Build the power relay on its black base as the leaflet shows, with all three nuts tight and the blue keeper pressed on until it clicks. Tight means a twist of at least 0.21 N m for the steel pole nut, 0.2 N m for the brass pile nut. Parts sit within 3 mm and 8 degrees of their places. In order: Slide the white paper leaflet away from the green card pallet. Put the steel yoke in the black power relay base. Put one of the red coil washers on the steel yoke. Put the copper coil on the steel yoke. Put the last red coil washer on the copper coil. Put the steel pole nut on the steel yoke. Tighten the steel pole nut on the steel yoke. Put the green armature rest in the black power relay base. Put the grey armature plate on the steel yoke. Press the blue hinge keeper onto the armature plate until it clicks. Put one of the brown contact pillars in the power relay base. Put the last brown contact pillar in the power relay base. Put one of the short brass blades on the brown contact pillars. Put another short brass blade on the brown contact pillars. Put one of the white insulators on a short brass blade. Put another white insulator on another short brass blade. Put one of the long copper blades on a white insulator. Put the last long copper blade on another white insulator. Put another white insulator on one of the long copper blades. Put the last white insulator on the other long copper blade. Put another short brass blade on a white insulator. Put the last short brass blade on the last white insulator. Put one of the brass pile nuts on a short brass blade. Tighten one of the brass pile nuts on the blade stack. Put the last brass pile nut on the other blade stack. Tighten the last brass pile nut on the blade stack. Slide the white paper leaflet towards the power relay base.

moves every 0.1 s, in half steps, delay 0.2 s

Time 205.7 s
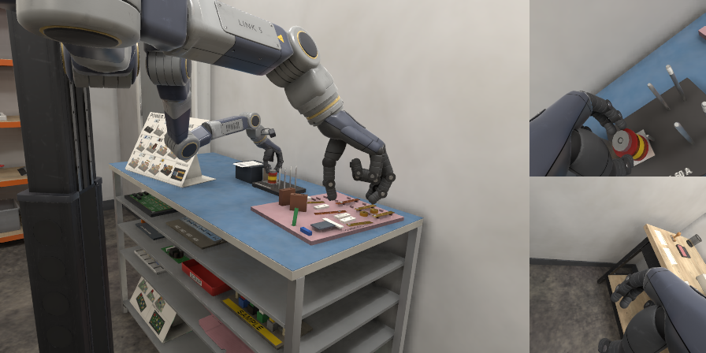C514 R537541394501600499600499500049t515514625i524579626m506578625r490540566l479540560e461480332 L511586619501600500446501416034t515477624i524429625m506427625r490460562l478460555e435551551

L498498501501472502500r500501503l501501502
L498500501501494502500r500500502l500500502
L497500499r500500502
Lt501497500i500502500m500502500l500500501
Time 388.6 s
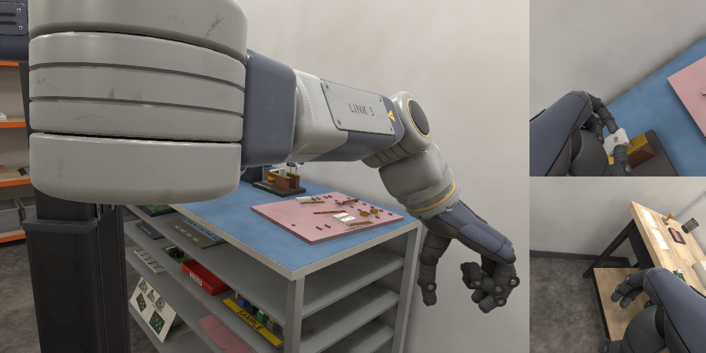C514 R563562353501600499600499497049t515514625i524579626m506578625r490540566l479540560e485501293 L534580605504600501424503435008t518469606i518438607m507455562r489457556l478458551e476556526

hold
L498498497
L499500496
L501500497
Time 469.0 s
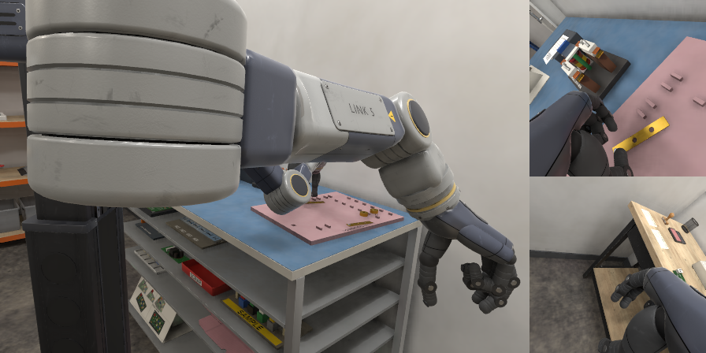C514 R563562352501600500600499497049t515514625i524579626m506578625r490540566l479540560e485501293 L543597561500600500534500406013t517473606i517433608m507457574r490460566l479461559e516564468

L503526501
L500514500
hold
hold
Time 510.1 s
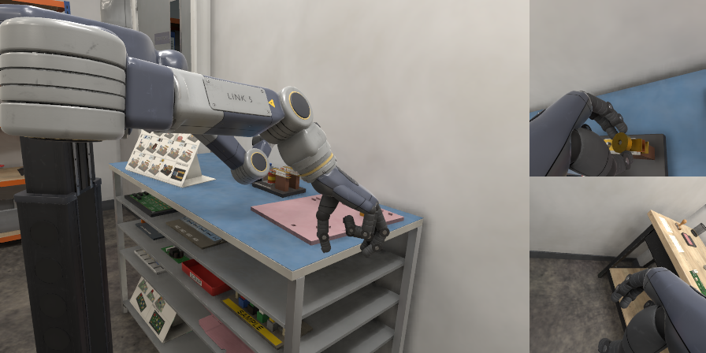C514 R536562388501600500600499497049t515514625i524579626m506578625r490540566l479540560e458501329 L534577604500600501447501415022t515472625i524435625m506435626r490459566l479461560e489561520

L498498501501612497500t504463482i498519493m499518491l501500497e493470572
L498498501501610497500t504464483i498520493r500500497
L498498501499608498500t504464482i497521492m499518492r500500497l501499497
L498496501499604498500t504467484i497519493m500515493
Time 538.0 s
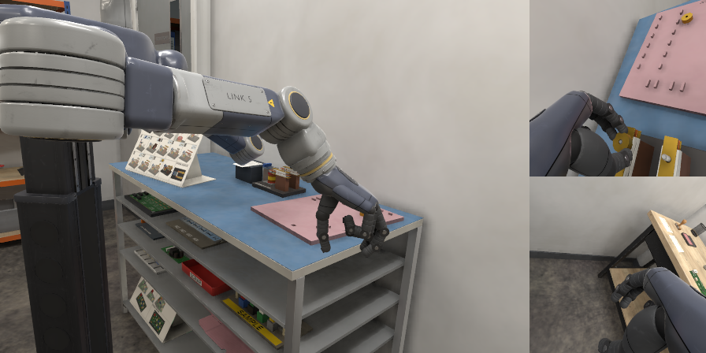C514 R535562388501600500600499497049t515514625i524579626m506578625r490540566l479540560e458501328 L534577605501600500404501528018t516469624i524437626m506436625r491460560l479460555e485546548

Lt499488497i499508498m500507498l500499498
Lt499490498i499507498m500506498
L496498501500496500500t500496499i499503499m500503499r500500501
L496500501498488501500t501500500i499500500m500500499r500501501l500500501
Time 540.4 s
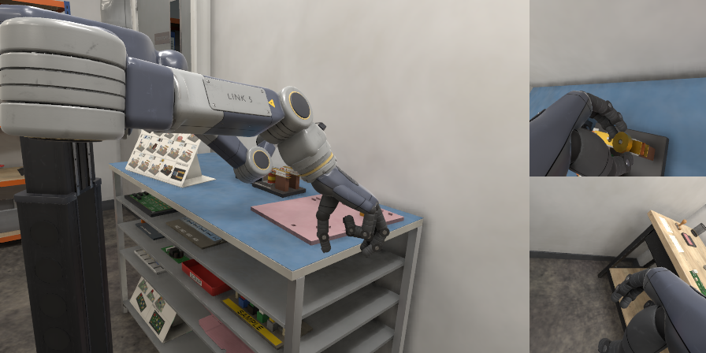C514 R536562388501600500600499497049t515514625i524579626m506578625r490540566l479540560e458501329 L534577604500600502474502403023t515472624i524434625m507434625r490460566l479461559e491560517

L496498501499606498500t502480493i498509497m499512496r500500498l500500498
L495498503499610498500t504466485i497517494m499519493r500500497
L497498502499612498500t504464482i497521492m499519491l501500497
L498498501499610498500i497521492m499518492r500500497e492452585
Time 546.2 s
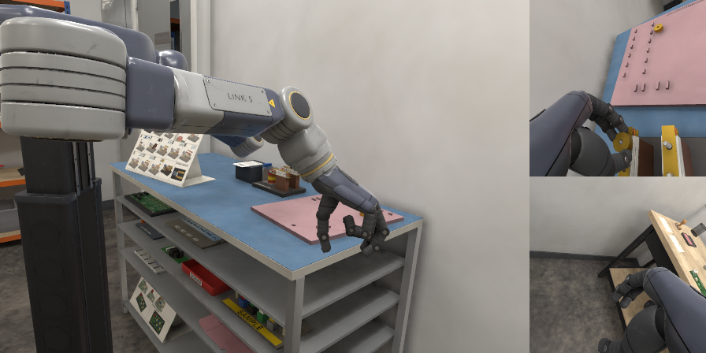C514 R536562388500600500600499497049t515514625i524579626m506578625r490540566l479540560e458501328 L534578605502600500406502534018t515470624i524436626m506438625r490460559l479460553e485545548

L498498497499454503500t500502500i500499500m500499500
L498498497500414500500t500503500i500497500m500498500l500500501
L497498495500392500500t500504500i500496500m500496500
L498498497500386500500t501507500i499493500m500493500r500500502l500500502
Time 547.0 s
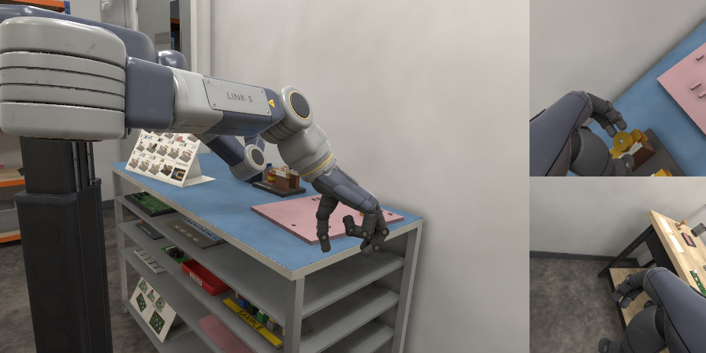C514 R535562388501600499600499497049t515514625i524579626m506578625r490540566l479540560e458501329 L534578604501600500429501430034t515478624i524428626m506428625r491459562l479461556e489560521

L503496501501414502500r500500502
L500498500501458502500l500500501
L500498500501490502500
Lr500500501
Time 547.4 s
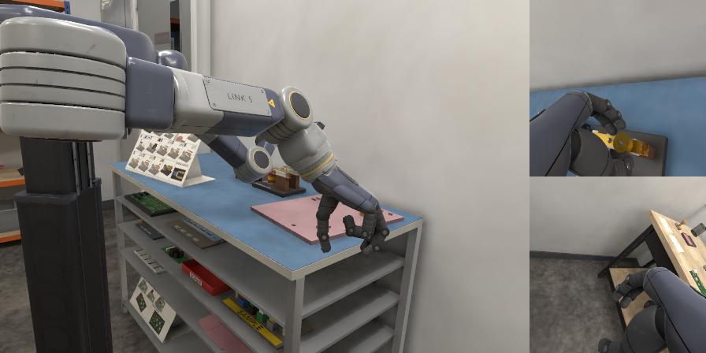C514 R536562388501600500600499497049t515514625i524579626m506578625r490540566l479540560e458501329 L534577604500600501490501400034t515477624i524428625m507428625r490460565l479461559e493558517

L497500499500500500500
L497500499
L499500498500502500500t500496500i500506500m500504500
L499500498500506500500i500509500
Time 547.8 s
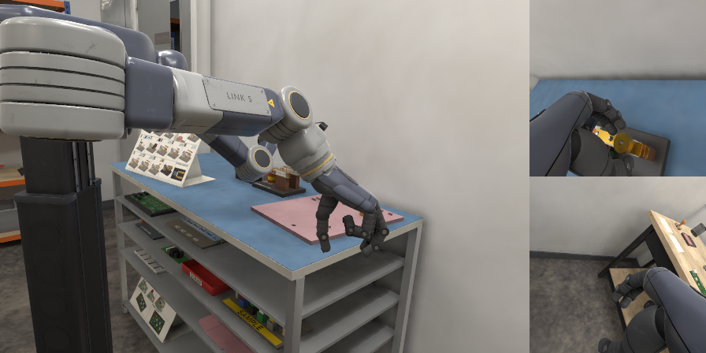C514 R535562388501600500600499497049t515514625i524579626m506578625r490540566l479540560e458501329 L534577604500600502492502400034t515477624i524428625m507428625r490460566l479461559e493558517

L497500499500512500500i500504500m500505500
L498498501500520500500t500497500i500504500m500505500
L498498501500540500500t500497500i500499500
L496500501497572499500m500504500
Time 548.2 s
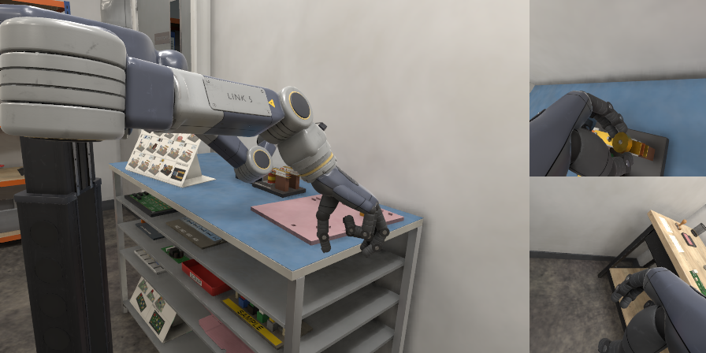C514 R536562388501600500600499497049t515514625i524579626m506578625r490540566l479540560e458501329 L534578604500600502482502402024t515473624i524435625m506434625r490460566l479461559e492559517

L496500501497598499500t500497500m500499500
L496500501500608500500t501490498i499506499m500506498r500500499
L497498499502610499500t503475491i498514496m499513494r500500497l501499498
L498498501501610497500t504462481i497521492m499520490
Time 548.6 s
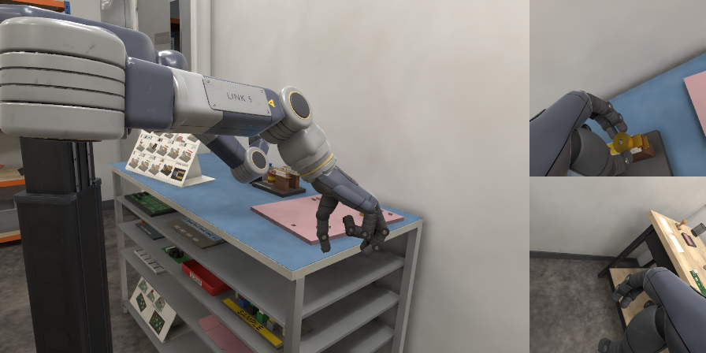C514 R535562388501600500600499497049t515514625i524579626m506578625r490540566l479540560e458501329 L534578604500600501425500434021t515471624i524435625m506435625r490460566l479461559e489560524

L498498501499610498500t503465483i497518493m499518491r500500497l501499497e493450587
L497496502499608498500t502466485m499517493r500500497
L497496502499592498500t500470487i498515495m499516493l500500498
L497496502499552498500t499473489i499514496m499514495r500500497l500500498
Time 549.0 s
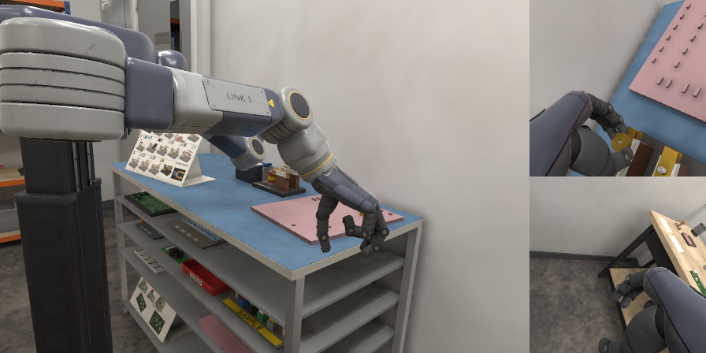C514 R535562388501600500600499497049t515514625i524579626m506578625r490540566l479540560e458501329 L534578604501600500402501520016t518468624i523437625m506437625r490460562l479460556e487550542

Lt498477491i499512496m500512495r500500497l500500498
Lt497482494i498509498m500510497l500499498
Lt496488496i498506498m500507497r500499497l500499498
Lt498493498i499504499m500505498r500500499l500500499
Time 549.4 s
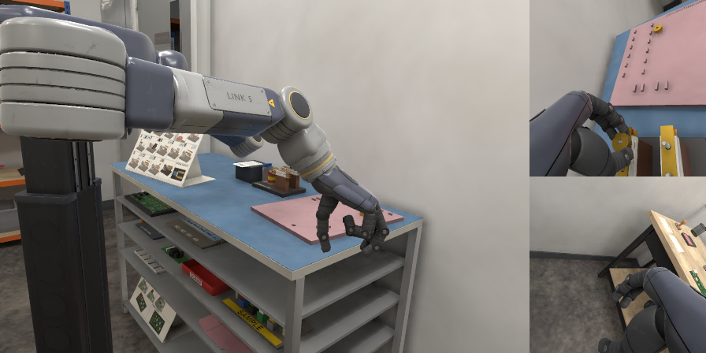C514 R536562388501600500600499497049t515514625i524579626m506578625r490540566l479540560e458501329 L534578604502600499406502534017t517469624i524437625m506436625r491460559l479460554e485545549

L497496499501494502500t500498499i500501499m499502499r500500501l500501501
L497496499501476502500t501500500i501499500m500499500
L497498499500436500500t501502500i500498500m500498500
L499498498500402500500t501503500i500497500m500497500
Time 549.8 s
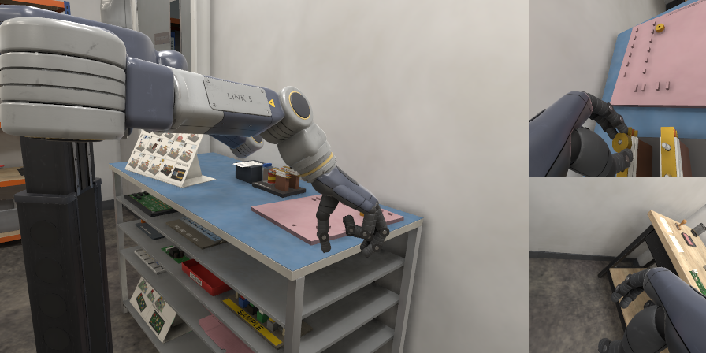C514 R536562388501600499600499497049t515514625i524579626m506578625r490540566l479540560e458501329 L534578605501600500403501526020t517470624i524436625m506435626r491460559l479460554e486547546

L498500497501390502500t500505500i500495500m500496500r500500501l500500501e518552406
L498498497501386502500t499506500i499494500m500495500r500500502l500500502
L499500496500386500500i499496500r500500504l501501503
L501500497500390500500t498503501r500500504
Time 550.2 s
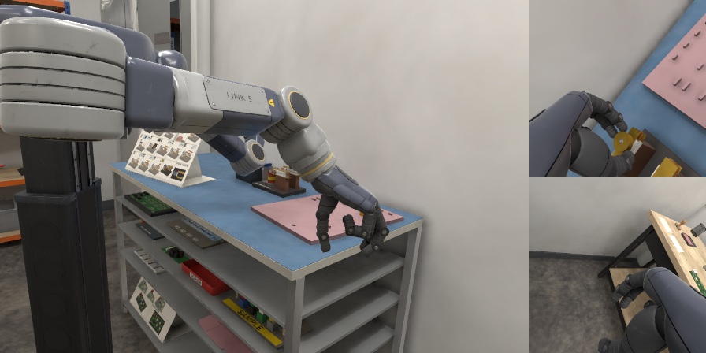C514 R535562388501600499600499497049t515514625i524579626m506578625r490540566l479540560e458501329 L534577604501600500415501448029t517475624i524431625m506430626r491460560l478461555e489559527

L500500500501392502500r499500504l501501502
L502498499501396502500t499500500l500500502
L502496499501432502500
L500498500501474502500r500500501
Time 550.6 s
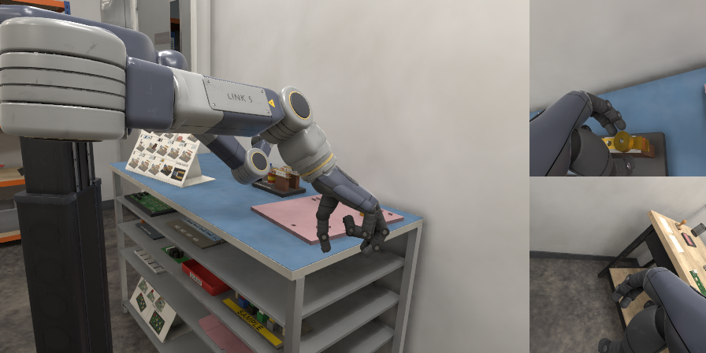C514 R536562388501600500600499497049t515514625i524579626m506578625r490540566l479540560e458501329 L534578604501600501480501402034t515478625i523429625m506428626r490460565l479462558e492559517

Ll500499501
hold
Lt500498500i500502500m500503500l500500501
L499498498500504500500t500496500i500505500m500506500
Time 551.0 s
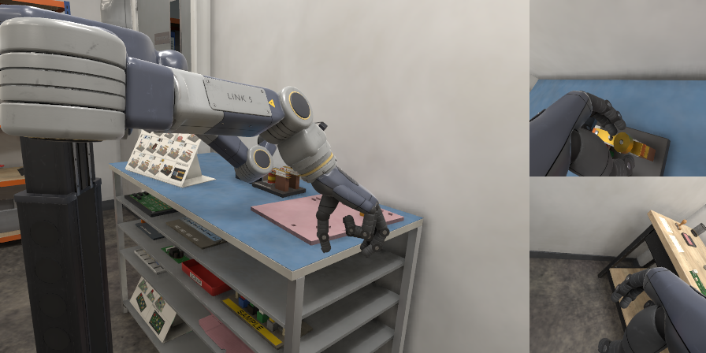C514 R535562388501600500600499497049t515514625i524579626m506578625r490540566l479540560e458501329 L534577604501600502492502400034t515478624i523429625m506428626r490460566l479461559e493558517

L499498498500508500500
L497500499501514502500t500496500i500505500m500506500
L496500501500524500500t500497500i500504500m500501499
L497500499498554501500t500497500
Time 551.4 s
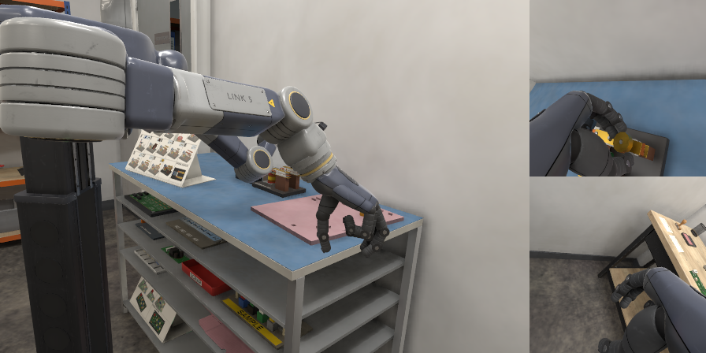C514 R536562388501600500600499497049t515514625i524579626m506578625r490540566l479540560e458501329 L534577604500600502483502401024t515473624i524434625m506434626r490460566l478461560e492559517

L497500499498586501500i500501500m500502499
L496500501499602498500t501487497i499507498m500509498r500500499l500500499
L496498501499608498500t502473489i498515494m499516494r500500497l501500497e491486554
L497498499499612498500t504464483i497521492m499519491
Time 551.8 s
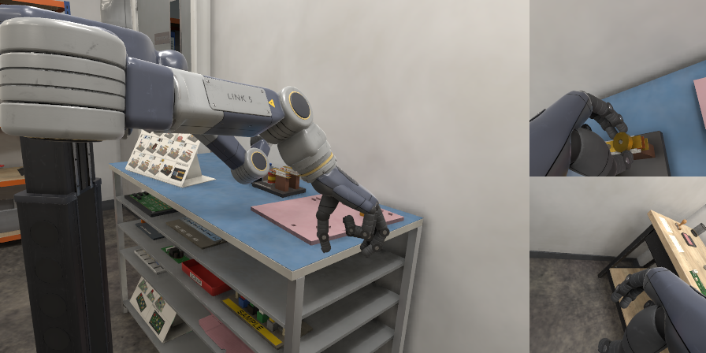C514 R536562388501600500600499497049t515514625i524579626m506578625r490540566l479540560e458501329 L534578604500600501434501425020t516470624i524434626m506436625r490460566l478461560e489560522

L497498499499612498500t503469486i497519493m499516492r500500497l501499497
L497496499499610498500t502471488i497518494m500515494r500500497l501499497
L497496499499606498500t501474489i497517494m501514494
L497496499501578497500t500477491i498515495m501512495r500500497l500500498
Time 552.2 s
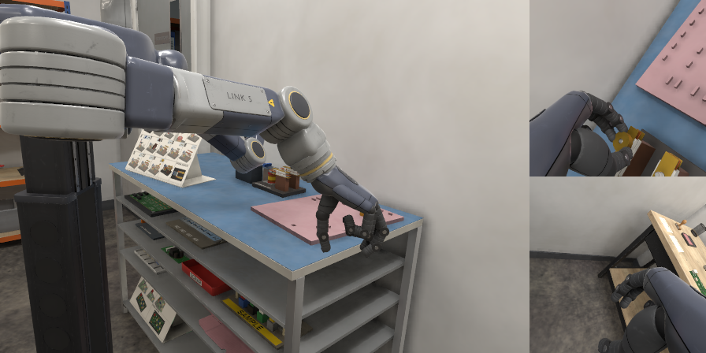C514 R535562388501600500600499497049t515514625i524579626m506578625r490540566l479540560e458501329 L534578605501600500400501509016t517468624i524436625m504438624r490460562l479460555e487552540

L496496498501534497500t499481493i498511496m501509496r500500497l500500498
Lt498486495i498509497m501507497l500500498
L496496498500500500500t497494498i499505499m501504499r500499497l500499498
L496498498l500499498
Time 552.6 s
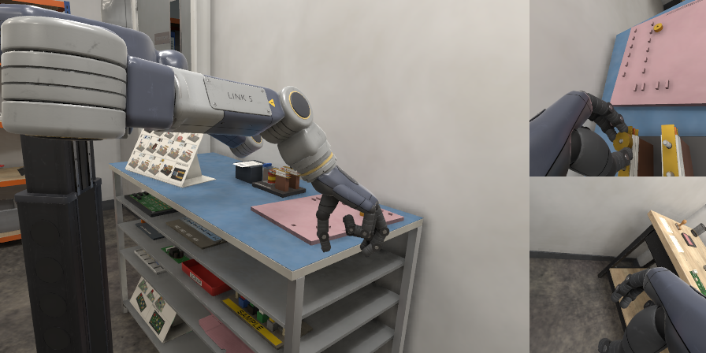C514 R536562388501600500600499497049t515514625i524579626m506578625r490540566l479540560e458501329 L534578605502600500406502534017t516469623i524436625m506437625r490460559l479460553e485546549

Lt499492498i499507499
L496498498500496500500t500496499i499503499m500503499r500500501l501500500
L496498498500490500500t501500500i499500500m500500499r500501501l500501501
L497498499500460500500t501501500i500498500m500499500e514524464
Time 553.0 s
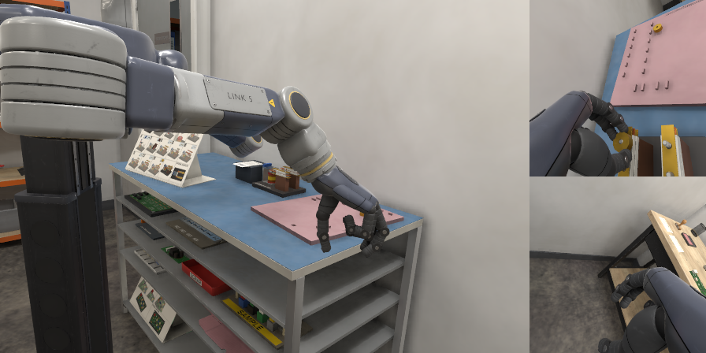C514 R536562388501600499600499497049t515514625i524579626m506578625r490540566l479540560e458501328 L534578605502600500405502532019t515470624i525436626m506437626r490459557l479459552e485546548

L499498498500420500500t501502500i500497500m500497500
L498498494501396502500t501504500i500497500m500496500
L498498494499386503500t500506500i500495500m500493500r500500502l501500502
L501498497500384500500r500500504l501502503e514536413
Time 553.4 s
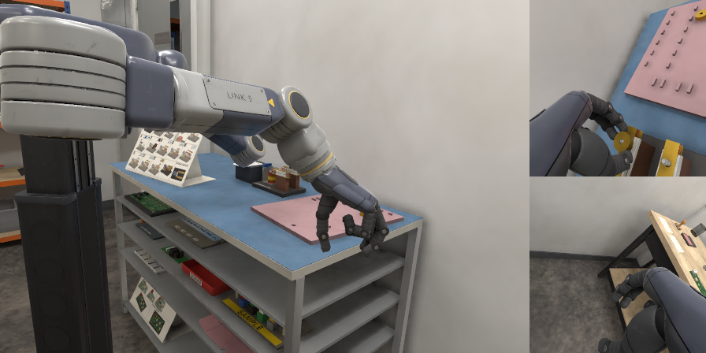C514 R535562388501600499600499497049t515514625i524579626m506578625r490540566l479540560e458501329 L534578605501600500402501482024t516472624i524432626m506433626r490460558l478460552e488555535

L500498500502388499500r500501504l501501505
L500498500501390502500i499499500r500499505
L500498500501392502500l500500503
L502496499503406501500r500499503l500499502
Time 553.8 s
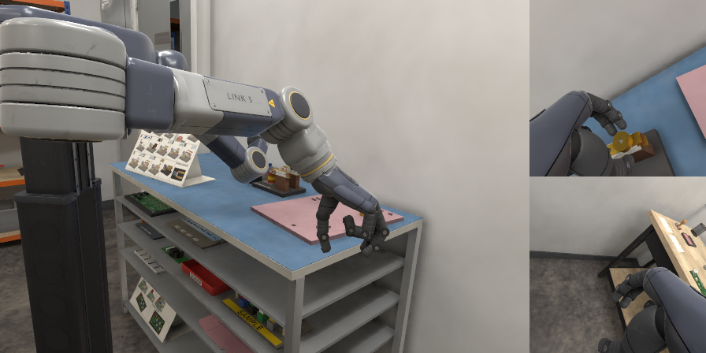C514 R536562388501600500600499497049t515514625i524579626m506578625r490540566l479540560e458501329 L534578604500600500459500409034t515477624i524429626m506428626r491460563l479461557e490560519

L502496499503448501500l500500501
L500496500503484501500l500500501
Ll500500501
hold
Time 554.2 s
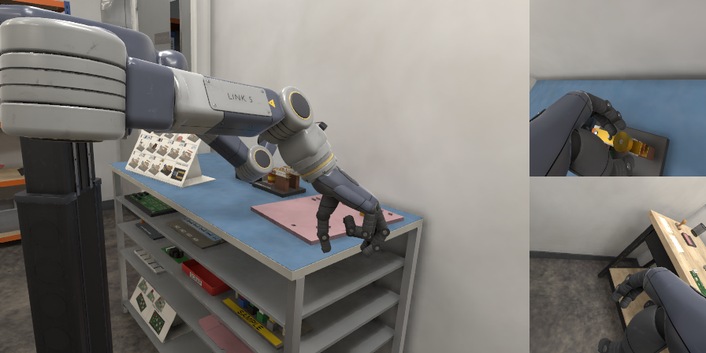C514 R536562388501600500600499497049t515514625i524579626m506578625r490540566l479540560e458501329 L534577604500600502492502400034t515477624i523428626m506428626r491460565l479461559e493558516

L498500501500502500500t500496501i500507500m501505500
L500500500498506501500
L499498498498510501500i500507500m500505500
L497498499500518500500t500495500i500504500m500506500
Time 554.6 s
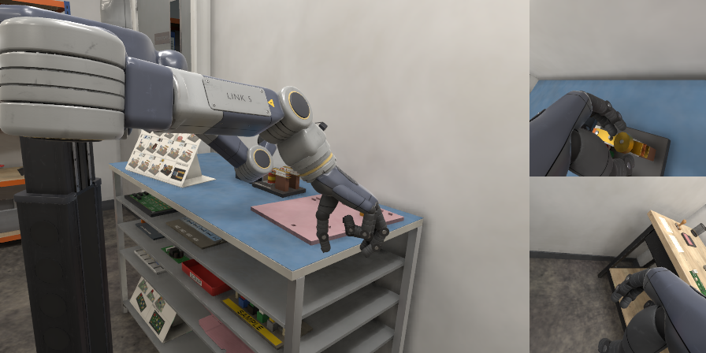C514 R536562388501600500600499497049t515514625i524579626m506578625r490540566l479540560e458501329 L534577604500600501490501401028t515475625i523433626m507432626r491460566l479461560e493558517

L496500501500534500500t500494499i500505499m500503499
L496500501500566500500t501481494i499511496m500508496r500500498l500499498
L496500498499594498500t501481493i498512496m499507496r500500497l501500497
L496500498499606498500t501482494i498513496m499509497
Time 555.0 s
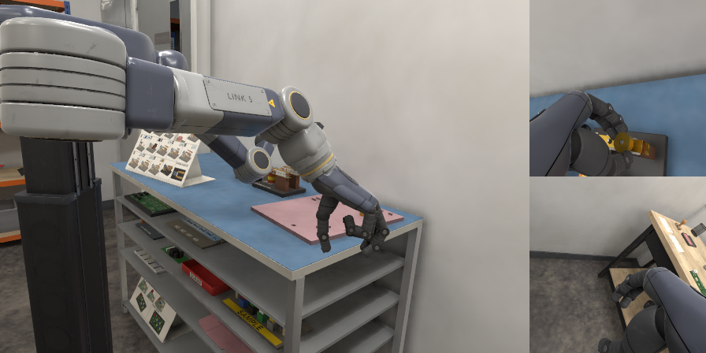C514 R536562388501600500600499497049t515514625i524579626m506578625r490540566l479540560e458501329 L534578604500600501461501408020t515470624i524435626m506436625r491460565l479461559e491560518

L497498499500610500500t502479493i498516496m499510497r500500497l501499497
L497498499500612500500t503476491i497518494m500512496r499500497l501500498e494466577
L496498501499612498500i497517494l500500498
L497498502499610498500t502480493i497513495m501509496r500500497l500500498
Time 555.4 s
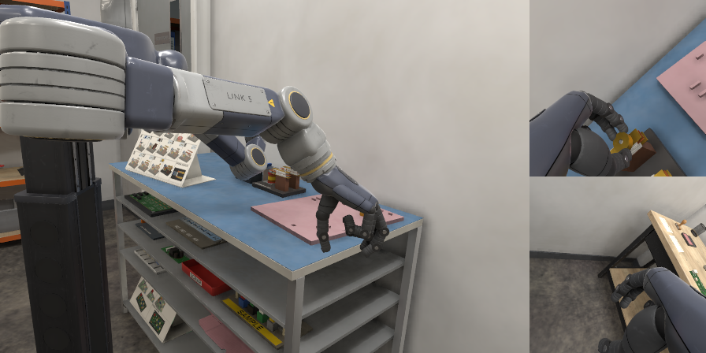C514 R535562388501600500600499497049t515514625i524579626m506578625r490540566l479540560e458501329 L534578604500600501406500466017t515469624i525437626m505437625r490460561l479460556e489557531

L497498502499600498500t501485495i498511496m501506497l500500498
L496496501499560498500t500487496i498509497m500504498r500499497l500499498
L496496498499520498500t499489497m500503499l500499498
Lt499491498i498509498
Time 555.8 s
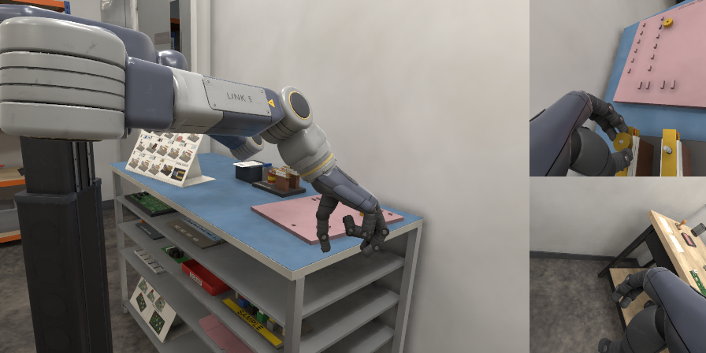C514 R536562388501600500600499497049t515514625i524579626m506578625r490540566l479540560e458501328 L534578605501600500406501533017t517469624i525436626m506437625r490460558l479460553e485546548

Lt499490497i498510497r500499499
Ll500499499
Lt500491497i498508497r500499499
Lr499499499
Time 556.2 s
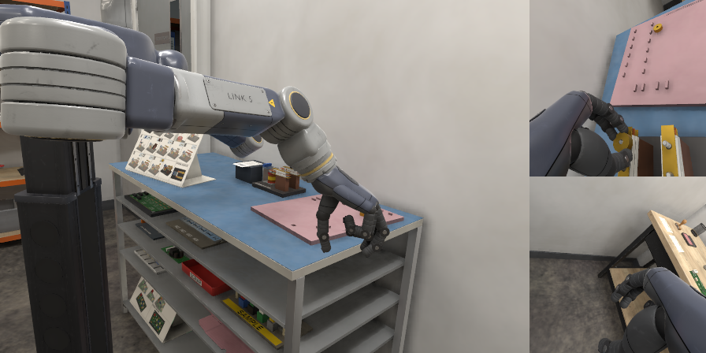C514 R536562388501600499600499497049t515514625i524579626m506578625r490540566l479540560e458501329 L534578605502600500406502534018t516469624i524436626m505436625r490458556l478458551e485546548

L494496499t500490497i498509497r499499499
Lt500487496i498511497m501506498
Lt500484495i498513496m501508497r500499500
Lt500483495
Lt500484495m500508497
L496496498500498500500t500492498i498506498m500504498
L497496499500492500500t500501500i499500500m500501500
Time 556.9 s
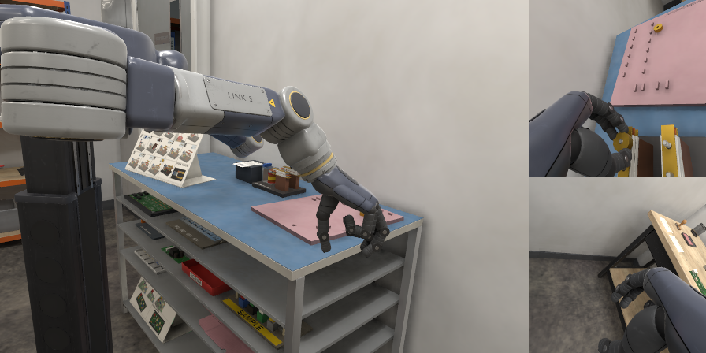C514 R536562388501600499600499497049t515514625i524579626m506578625r490540566l479540560e458501328 L534578605502600500406502534017t515469624i525436626m506436625r490457556l478458551e485546548

L497496499500466500500t500502500i500498500m500499500
L499496498501424502500t500503500i500498500m500497500e520546433
L499498496499398503500t501504500i500497500m500496500
L498498494500388500500t501506500i500494500m500494500r500501502l500501501
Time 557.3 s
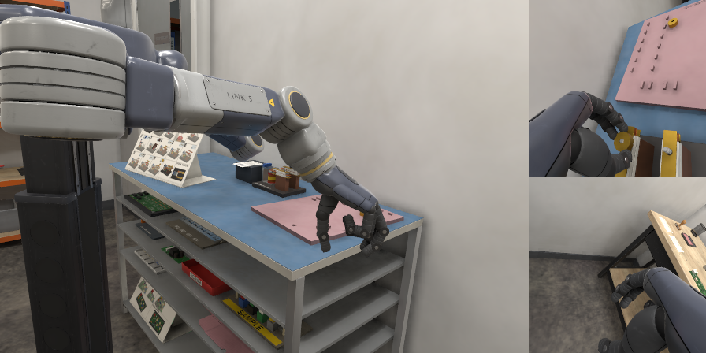C514 R535562388501600499600499497049t515514625i524579626m506578625r490540566l479540560e458501329 L534577605501600500400501504022t515471624i525434626m506435625r490457556l478458551e487551541

L499498496500386500500t500505500i499495499r500503504l500500503
L501500497500388500500r500502506l500501503e515520422
L502500499501390502500i499500500r500500504l501503504
L502500499501392502500r500500503l501502505
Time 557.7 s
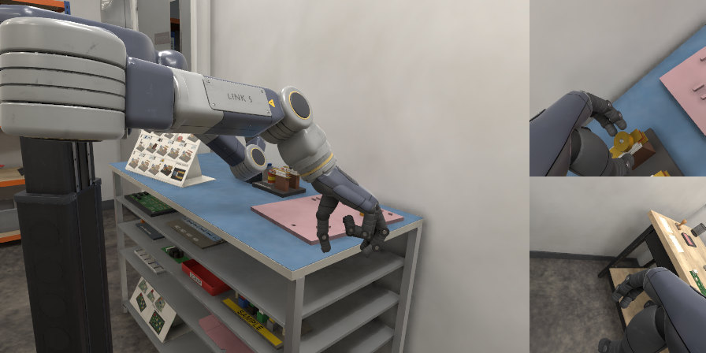C514 R536562388501600499600499497049t515514625i524579626m506578625r490540566l479540560e458501329 L534577604501600500440501420033t515477624i524428625m506429625r490460561l478459554e490560522

L502498499503404501500r500500502l500500503
L500496500503444501500r500500502l500499503
L500496500501482502500r500500502l500500502
Lr500500502
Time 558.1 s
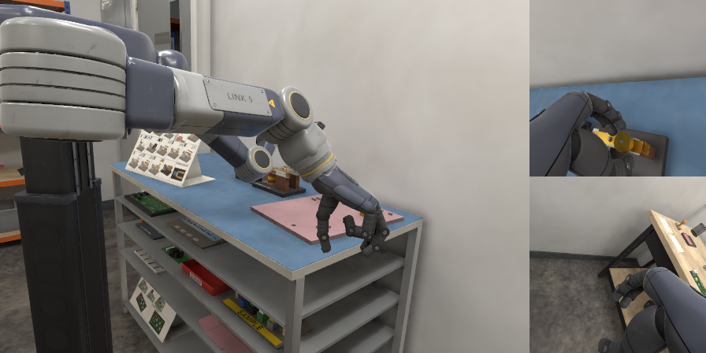C514 R536562388501600500600499497049t515514625i524579626m506578625r490540566l479540560e458501329 L534577604501600502490502400033t515477624i523429626m506429625r490459563l478460558e493558516

hold
Lr500500501
Ll501500500
L500502500
hold
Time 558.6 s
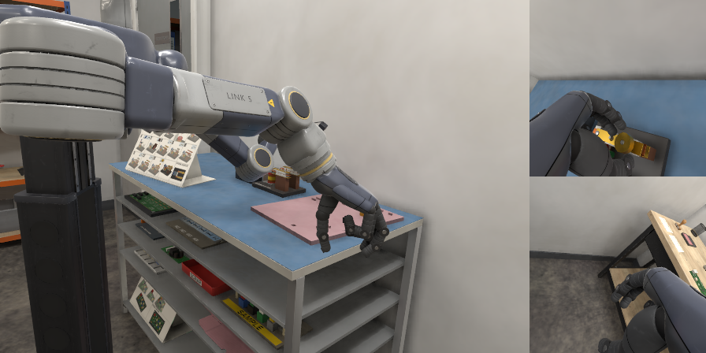C514 R536562388501600500600499497049t515514625i524579626m506578625r490540566l479540560e458501329 L534577604500600502491502400033t515477624i523429626m506429625r490459565l478461559e494557516

hold
Li500502500m500501500
L499500498500504500500t500496501i500506500m500505500
L499500498500508500500i500506500
L497498499500516500500i500506500m500505500
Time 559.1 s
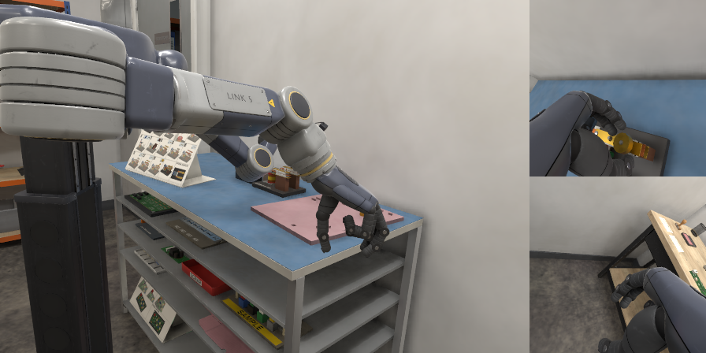C514 R536562388501600500600499497049t515514625i524579626m506578625r490540566l479540560e458501329 L534577604500600502491502400033t515477624i523430626m506429625r490459566l479461559e493557516

L496498501500530500500t500495500m500505500
L496500501499560498500t501490497i499506498m500504498l500500499
L497500499499588498500t502478493i498512496m500509496r500500497l500500498
L497500499500604500500l501500497
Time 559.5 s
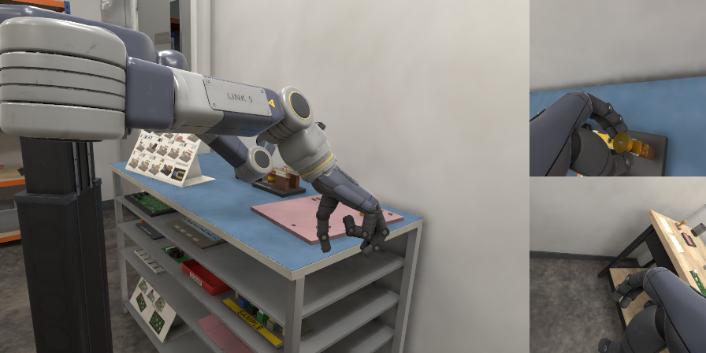C514 R536562388501600500600499497049t515514625i524579626m506578625r490540566l479540560e458501329 L534578604500600501464501407021t515471625i524435626m506435625r490459566l479461559e491559517

L497498499500610500500t501478492i498513496m500510496r500500497
L498498501499610498500t502475490i498515495m500512495r500500497l501499497
L498498501499610498500m500511495e492456585
L498496501499610498500t501476491i498513495m500510496r500500497l500500498
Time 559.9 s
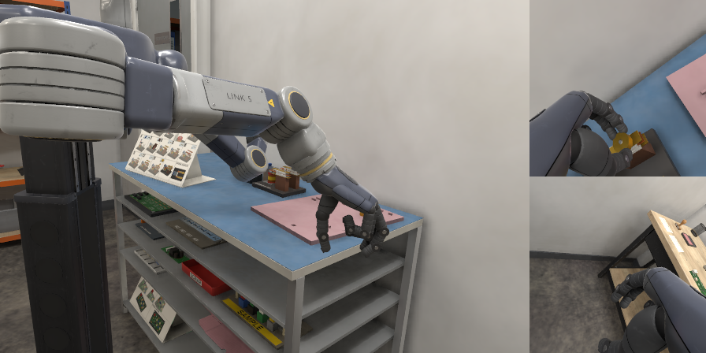C514 R535562388501600500600499497049t515514625i524579626m506578625r490540566l479540560e458501329 L534578604500600500407501462018t516469624i523436625m506437624r490459562l479461556e488557531

L498496501499604498500t501479492i498512496m500509496r500500497l500500498
L496496501501568497500t501481493i498511496m500508497l500500498
L496496501502526499500t500482494i499510497m500507498r500499497l500499498
Lt500485495i499509497m500506498l500499498
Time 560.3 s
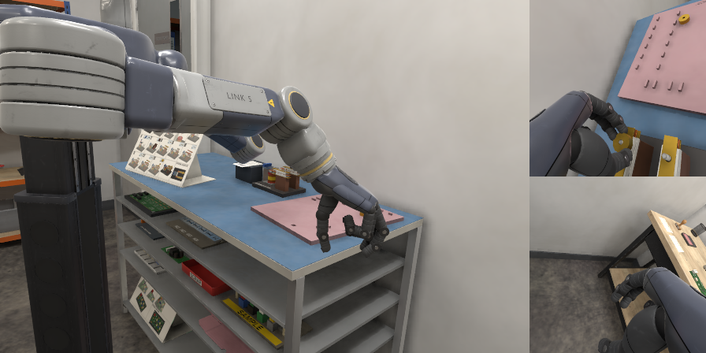C514 R536562388501600500600499497049t515514625i524579626m506578625r490540566l479540560e458501329 L534578605501600499404501529018t516469624i524436625m506437624r490460559l479460554e486546548

Lt499491497i499507498m500504499
Lm500504498r499499499l500499499
Ll500499499
L497496499500498500500t499494499i499504499m500502499r500499500
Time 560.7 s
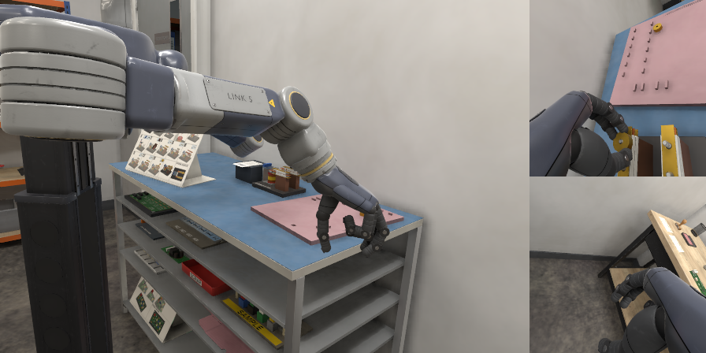C514 R536562388501600500600499497049t515514625i524579626m506578625r490540566l479540560e458501328 L534578605501600500406501534018t516469624i524436625m506436625r490458557l478459551e485545549

L497496499500494500500t500499500i500501500m500501500r501500500l500501500
L497498499500474500500t500501500i500499500m500499500
L499498498500436500500t500502500i500498500m500498500r500501500
L498498497500406500500t500503500i500497500m500496500e521556413
L498500494500392500500t500505500i500494500m500494500r500501502l501500501
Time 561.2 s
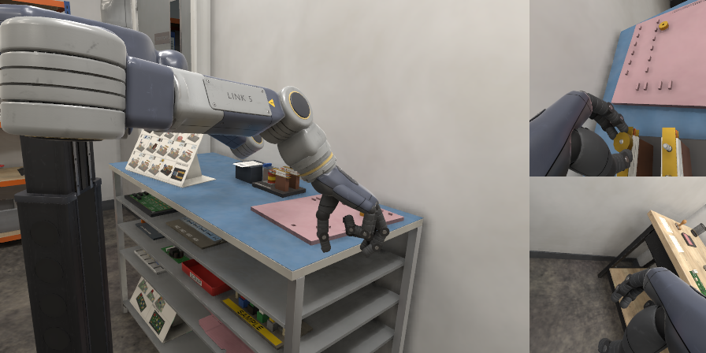C514 R536562388501600499600499497049t515514625i524579626m506578625r490540566l479540560e458501329 L534578605501600500402501518021t515471624i525434626m506435625r491458557l478459551e487550543

L499500496500386500500t500506500i499495500l501501503
L501498497501386502500t500504500r500501506
L501498497501390502500r500501504l500501506
L502498499501392502500
